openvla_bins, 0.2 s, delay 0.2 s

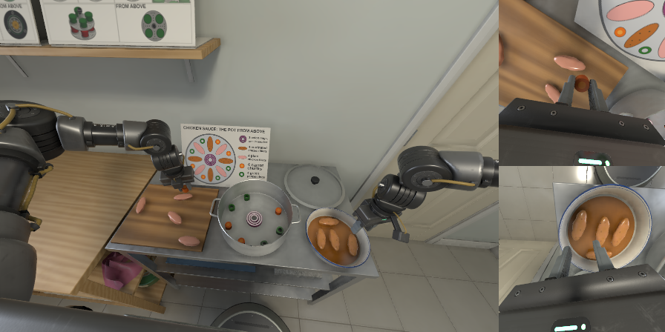R 382 213 567, 0 72 69, -98 13 -13, 41. L -270 91 698, -4 56 82, 98 -13 14, 26. Base. Camera 664, 0 -72 -70

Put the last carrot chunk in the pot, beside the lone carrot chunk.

130 136 134 128 148 147 95 163 122 124 128 141 141 41 128 128 128
